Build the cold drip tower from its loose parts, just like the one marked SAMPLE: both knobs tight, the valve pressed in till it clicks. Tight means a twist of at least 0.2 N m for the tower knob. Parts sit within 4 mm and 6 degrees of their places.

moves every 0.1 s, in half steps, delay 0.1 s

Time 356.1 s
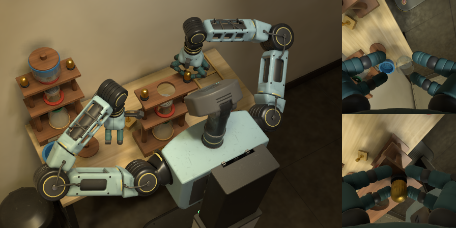C556 R531831516500600500594499466016t519484609i519516609m481517609r481483610e604795530 L470833453500600500500500400033t519524610i519476609m481475609r481525609e430809396

L516478523500462500500
Rm500484489 L529464545500436500500
L540454563500418500500t500501500i500499500
Rr500516489 L545456570500408500500e529424566
L542462566500404500500
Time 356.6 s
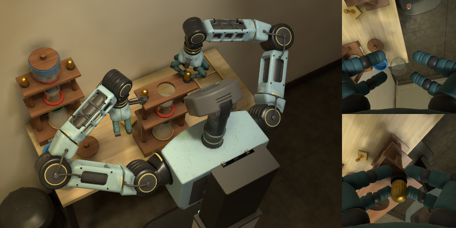C556 R531831516501600500594499466016t519484609i519516609m481517609r481483609e604795530 L474828460500600500532500405035t519526610i519474610m481474610r481525610e431803402

L540470558500402500500
L535476551502400501500
Rm500483488r500517488 L532480549502400501500
L532484549502400501500e536452530
L533484551502402501500e540450530
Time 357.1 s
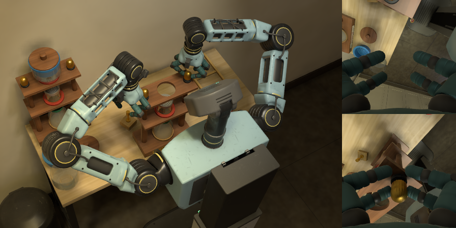C556 R531831516501600500594499466016t519484609i519516609m481517609r481483609e604795530 L481823471500600499584500445036t519526610i519474610m481474610r481525610e437791412

L534486552502402501500e543450530
L534488550502402501500e543454530
Rr500518488 L530490548503400499500e542460527
Rm500482488 L527492541503400499500e542464522
L524492537502402501500e543466518
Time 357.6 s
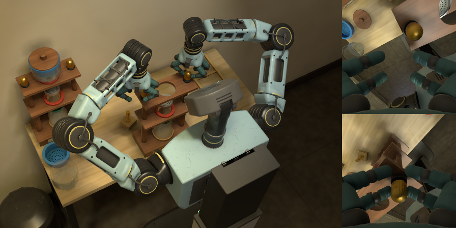C556 R531831516501600500594499466016t519484609i519516609m481517609r481483609e604795530 L487821480500600499600500502036t519526610i519474610m481474610r481525610e445781419

Rr500518487 L526496538502412501500e541470521
L529504545500432500500e542474531
Rm500482487 L529510542500456500500
L521508528
L511504513503490499500
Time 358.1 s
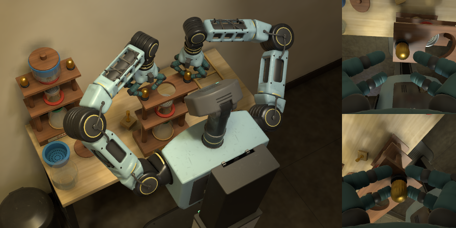C556 R531831516501600500594499466016t519484609i519516609m481517610r481483609e604795530 L492821489500600499583500555036t519526610i519474610m481474610r481525610e453776424

hold
hold
Rm500481486r500519486
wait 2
Rt500491501i500510501m500490490r500510490 Lt500498499i500502499m500502499r500498499
Rm500491490r500509490 Lt500496499i500505498m500505498r500495498
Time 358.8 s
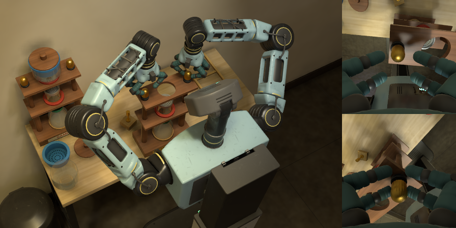C556 R531831516500600500594499466016t519484609i519516609m481517610r481483609e604795530 L493821491501600500582499557036t519526610i519474610m481474610r481525610e455775425

Rm500492491r500508491 Lt500500499i500500499m500500499r500500499
Rt500497500m500494492r500507492 Lt500501500i500499500m500499500r500502500
Ri500501500m500495494r500505494
Rm500496495r500504495
Rm500497496r500503496
